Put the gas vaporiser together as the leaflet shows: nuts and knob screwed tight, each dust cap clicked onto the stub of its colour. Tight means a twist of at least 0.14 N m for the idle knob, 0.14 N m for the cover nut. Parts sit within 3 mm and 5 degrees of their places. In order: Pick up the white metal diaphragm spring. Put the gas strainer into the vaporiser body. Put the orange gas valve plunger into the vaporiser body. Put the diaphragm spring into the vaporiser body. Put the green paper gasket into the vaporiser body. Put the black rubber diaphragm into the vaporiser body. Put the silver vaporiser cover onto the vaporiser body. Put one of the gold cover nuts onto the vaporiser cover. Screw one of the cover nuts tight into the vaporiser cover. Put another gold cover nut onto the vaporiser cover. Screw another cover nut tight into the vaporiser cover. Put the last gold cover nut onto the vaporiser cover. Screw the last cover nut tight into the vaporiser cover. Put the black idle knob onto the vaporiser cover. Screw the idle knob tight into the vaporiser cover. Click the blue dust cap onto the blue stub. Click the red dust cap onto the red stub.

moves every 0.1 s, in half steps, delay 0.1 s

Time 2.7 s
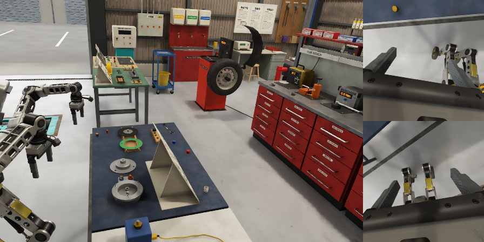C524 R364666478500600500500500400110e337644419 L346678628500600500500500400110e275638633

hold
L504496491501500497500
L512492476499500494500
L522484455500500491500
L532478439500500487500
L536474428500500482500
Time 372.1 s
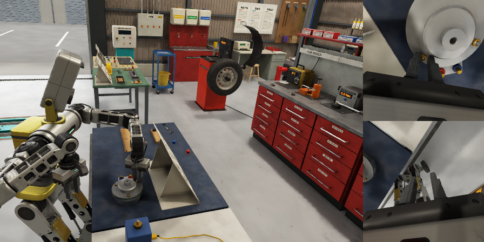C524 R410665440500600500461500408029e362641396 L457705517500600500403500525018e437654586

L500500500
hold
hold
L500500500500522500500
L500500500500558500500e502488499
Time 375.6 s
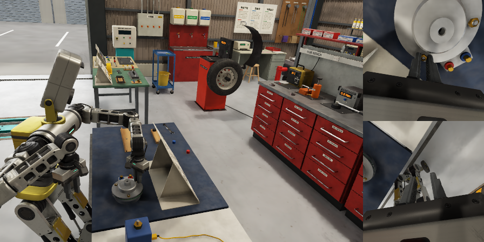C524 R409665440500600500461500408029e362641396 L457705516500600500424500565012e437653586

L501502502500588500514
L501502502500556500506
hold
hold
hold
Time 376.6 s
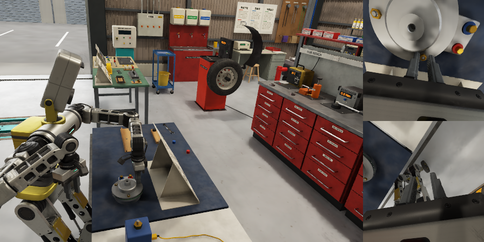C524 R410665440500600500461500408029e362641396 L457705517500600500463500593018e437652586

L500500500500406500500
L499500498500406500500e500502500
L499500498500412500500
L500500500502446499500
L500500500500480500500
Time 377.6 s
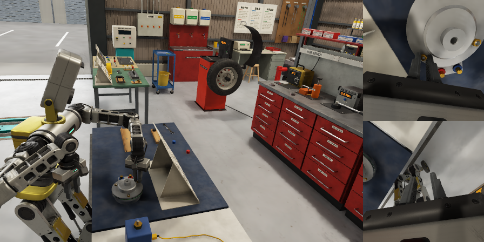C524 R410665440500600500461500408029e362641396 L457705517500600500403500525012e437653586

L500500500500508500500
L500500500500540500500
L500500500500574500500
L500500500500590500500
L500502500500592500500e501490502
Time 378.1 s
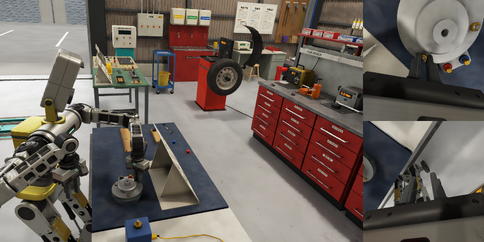C524 R410665440500600500461500408029e362641396 L457705517500600500419500558012e437653586

L500502500500594500500
L500502500500588500515
L500500500500554500506
L500500500500520500500
hold
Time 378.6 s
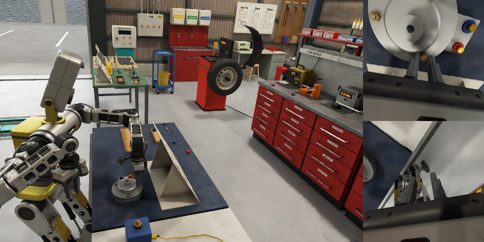C524 R410665440500600500461500408029e362641396 L457706517500600500473500596018e437652586

L500500500500492500500
L500500500500460500500
L499500498500426500500
L499500498500410500500
L500500500500406500500e500500500
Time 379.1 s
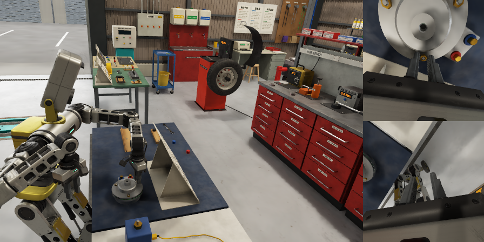C524 R410665440500600500461500408029e362641396 L457705516500600500441500581018e437653586

L501500502500406500500
L501500502500412500500
L500500500500446500500
L500500500500480500500
hold
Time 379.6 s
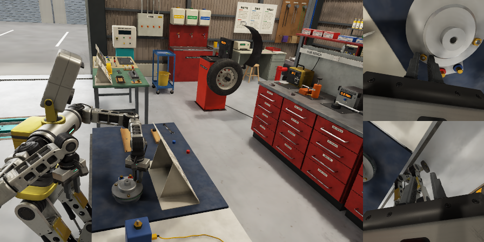C524 R410665440500600500461500408029e362641396 L457705517500600500403500526018e437653586

L500500500500500500491
hold
hold
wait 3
L500500500501506502500
L500500500500540500500
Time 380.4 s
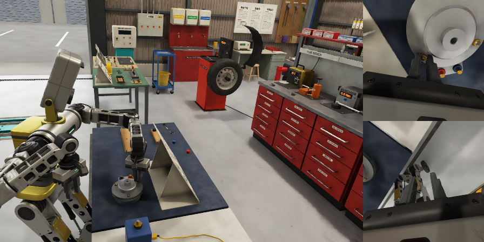C524 R410665440500600500461500408029e362641396 L457705516500600500403501525012e437654586

L500500500500574500500
L500500500500590500500
L500500500500594500500e501488502
L500500500500594500500
L500500500500588500500
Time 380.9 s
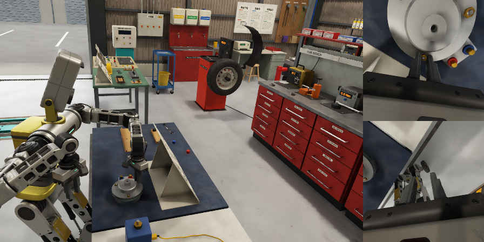C524 R410665440500600500461500408029e362641396 L457705517500600500437500577012e437652586

L500500500500556500500
hold
hold
hold
L500500500500500500506
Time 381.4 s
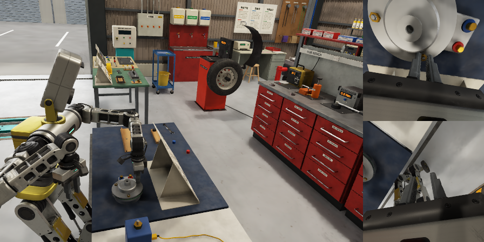C524 R410665440500600500461500408029e362641396 L457705517500600500474500596012e437652586

hold
hold
hold
L500500500500478500500
L500500500500442500500
L500500500500416500500
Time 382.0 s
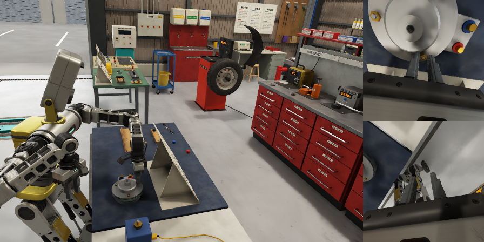C524 R410665440500600500461500408029e362641396 L457705517500600500468500595018e437652586

L502500499500408500500e500500500
L500500500500406500500
L500498500500406500500
L500500500500426500500
L500500500500464500500
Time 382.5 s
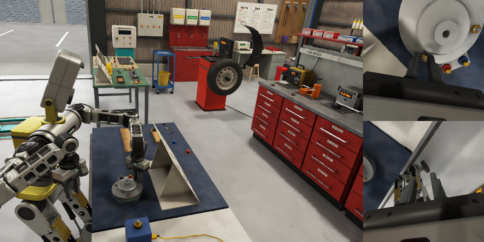C524 R410665440500600500461500408029e362641396 L457705516500600500409500540018e437653586

hold
hold
L500500500500500500491
hold
hold
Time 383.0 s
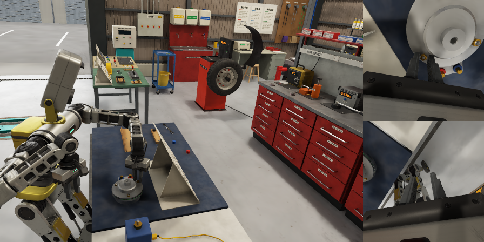C524 R410665440500600500461500408029e362641396 L457705516500600500403500525012e437653586

hold
L500502500500522500500
L501502502500558500500
L501502502500584500500
L501500502500592500500e502488499
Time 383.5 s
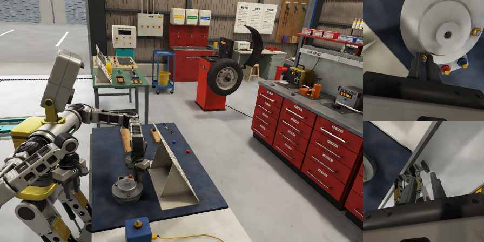C524 R410665440500600500461500408029e362641396 L457705517500600500414500551012e437653586

L500500500500594500500
L501500502500594500500
L501500502500572500506
L501500502502536499500
hold
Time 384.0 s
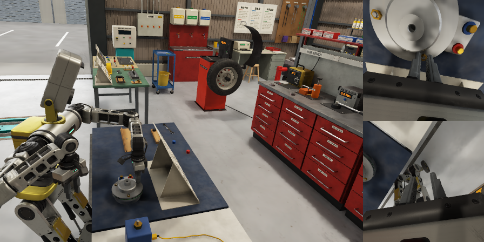C524 R410665440500600500461500408029e362641396 L457705517499600500472500596012e437652586

hold
hold
hold
L499500498500478500500
L499500498500442500500
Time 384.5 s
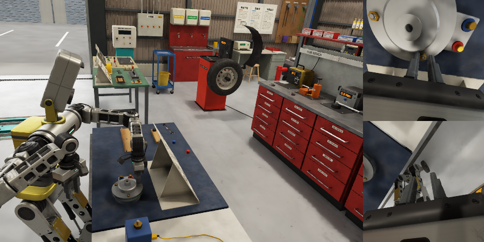C524 R410665440500600500461500408029e362641396 L457705517500600500472500596018e437652586

L499500498500416500500
L500500500500408500500e500500500
L500500500500406500500
L500500500500406500500
L500500500500428500500
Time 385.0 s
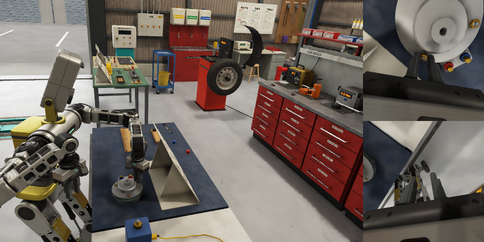C524 R410665440500600500461500408029e362641396 L457705517500600500412500548018e437653586

L500500500500464500500
hold
hold
L500500500500500500491
hold
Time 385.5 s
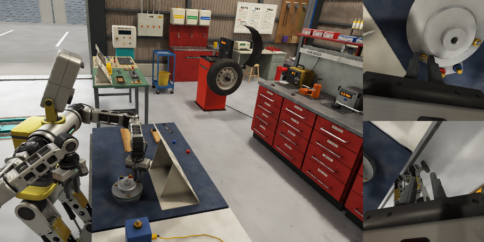C524 R410665440500600500461500408029e362641396 L457705517500600500403500525018e437654586

hold
L500500500
L500500500500522500500
L500500500500558500500
L500502500500584500500e501490502
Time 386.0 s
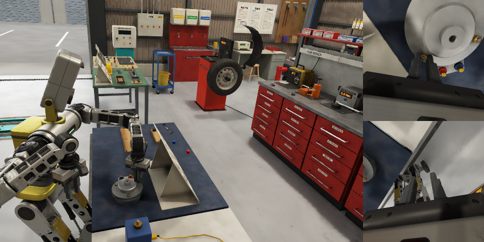C524 R410665440500600500461500408029e362641396 L457705517500600500407500536012e437654586

L500502500500594500500
L500500500500594500500
L498500501500594500500
L498500501500572500514
L499500503500536500506
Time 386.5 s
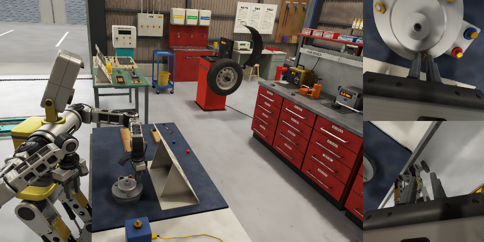C524 R410665440500600500461500408029e362641396 L457706517500600500465500594012e437652586

hold
hold
L501500497500478500500
L499500498500442500500
L500500500500416500500e500500500
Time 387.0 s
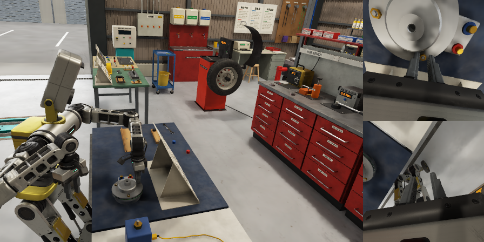C524 R410665440500600500461500408029e362641396 L457706517500600500463500593018e437652586

L500500500500406500500
L502500499500406500500
L500500500500406500500
L498500501500426500500
L498500501500464500500
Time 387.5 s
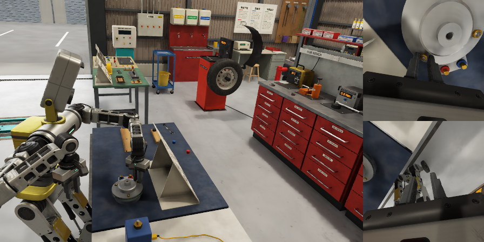C524 R410665440500600500461500408029e362641396 L457705517500600500406500533018e437653586

hold
hold
L500500500500500500491
hold
hold
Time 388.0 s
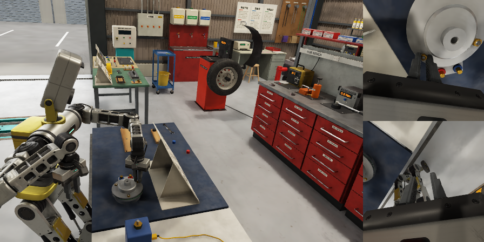C524 R410665440500600500461500408029e362641396 L457705517500600500403500525012e437654586

hold
L499500498500522500500e501494497
L499500498500560500500
L499500498500584500500
L500500500500592500500
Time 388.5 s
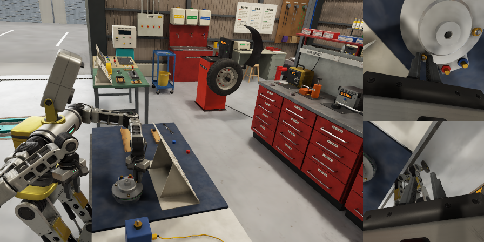C524 R410665440500600500461500408029e362641396 L457706517501600500414500551012e437653586

L500500500500594500500e501492502
L499500498500594500500
L499500498501574502500
L499500498500536500500
hold
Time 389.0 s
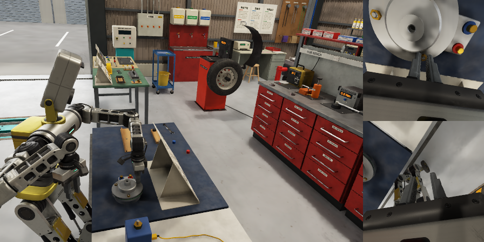C524 R410665440500600500461500408029e362641396 L457706517500600500473500596012e437652586

hold
L499500498498500501515
L499500498498500501506
hold
hold
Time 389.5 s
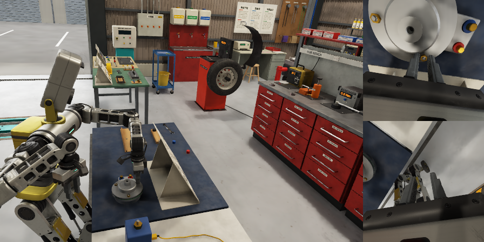C524 R410665440500600500461500408029e362641396 L456706516500600499474501597018e437652586

L501500502500492500500
L501500502500460500500
L501498502500426500500
L500500500500410500500e501498497
L500502500501408502500
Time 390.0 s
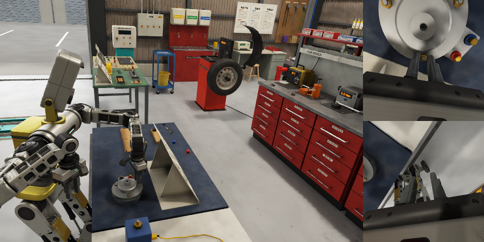C524 R410665440500600500461500408029e362641396 L457705517500600499441501580018e437653586

L502502499501406502500
L502500499500412500500
L500500500502446499500
L500500500500480500500
L500500500
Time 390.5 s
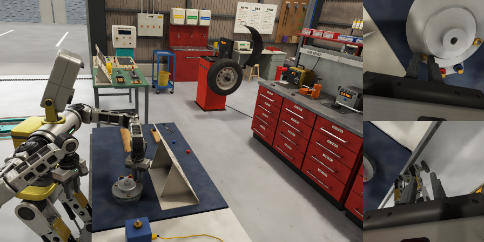C524 R410665440500600500461500408029e362641396 L457706516500600500403500526018e437653586

L500500500500500500491
hold
hold
hold
L502500499500506500500
L500500500500538500500
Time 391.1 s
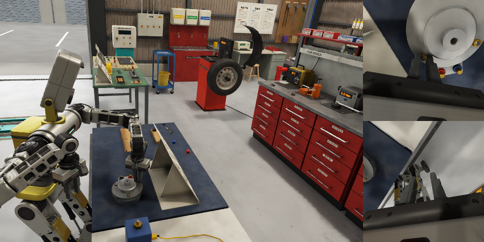C524 R409665440500600500461500408029e362641396 L457706516500600500403500525012e437654586

L500500500500574500500
L500500500500592500500e501488502
L500502500500594500500
L500502500500594500500
L500502500500588500506
